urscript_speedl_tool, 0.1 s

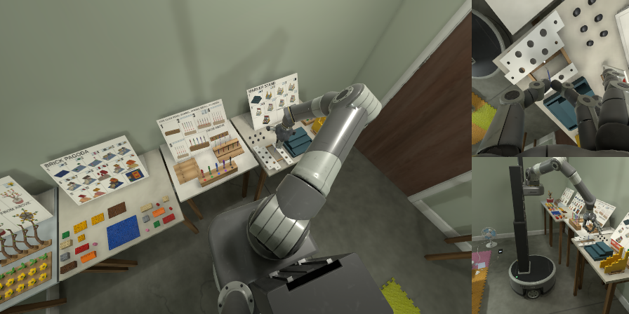R 266 928 682, -5 99 9, 18 -8 98, 0, tips 0 -11 176, 30 104 173, 0 10 178, -30 100 174. Base. Head -20 58. Camera 1836, 0 85 53, 100 0 0

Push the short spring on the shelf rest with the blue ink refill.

speedl(in_tool([-0.011, -0.044, 0.015, 0.00, 0.00, 0.00]), a=5)
rq_move(255)
set_thumb([0.000, 0.000, 0.000])
set_index([0.000, 0.000, 0.000])
set_middle([0.000, 0.000, 0.000])
set_ring([0.000, 0.000, 0.000])
set_base([0.000, 0.000, 0.00])
set_head([0.00, 0.00])
